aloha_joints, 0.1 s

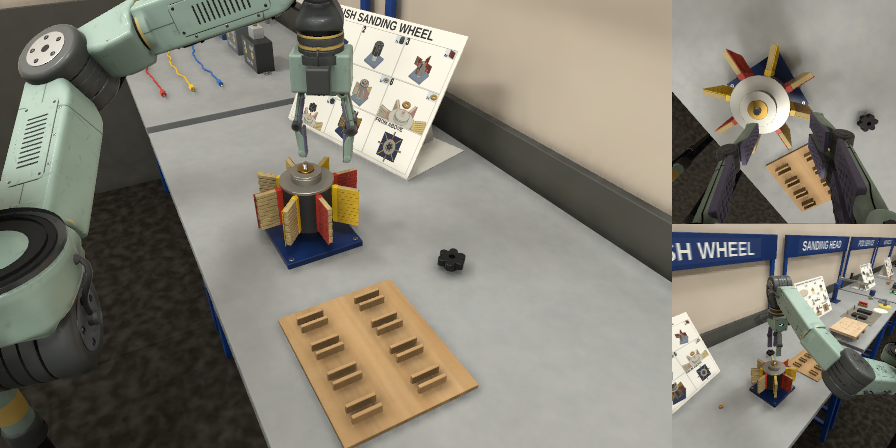R joints -79 113 69 98 63 106 -86, 641 183 1040, 0 -1 -100, 85 -52 0, 57. Torso joints 600. Base. Camera 367 -442 1396, 34 73 -60, 90 -43 -2
[-1.370, 1.971, 1.202, 1.705, 1.101, 1.850, -1.498, 0.48, 0.600, 0.000, 0.000, 0.000]

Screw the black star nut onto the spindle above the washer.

[-1.217, 1.995, 1.251, 1.627, 1.108, 1.835, -1.510, 0.51, 0.600, 0.000, 0.000, 0.000]
